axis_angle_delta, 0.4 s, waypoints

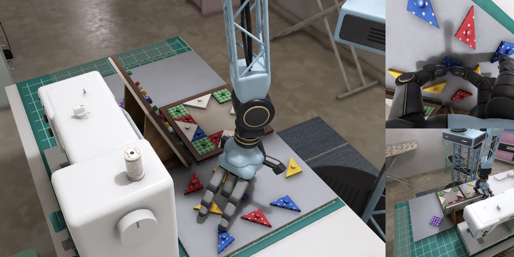R 265 434 35, 0 8 -100, 8 99 8, 6, tips 0 -17 158, 30 113 166, 0 12 160, -30 113 166. Camera 7 1019 863, 41 -60 -69, -84 -55 -2

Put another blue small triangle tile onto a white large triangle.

position: -0.1 0.0 0.4; rotation: 0.65 -0.04 0.76 0.2; gripper: 0.0; thumb: 0.0 0.1 -0.1; index: 0.0 -0.4 0.3; middle: 0.0 -0.3 -0.1; ring: 0.0 -0.4 0.3
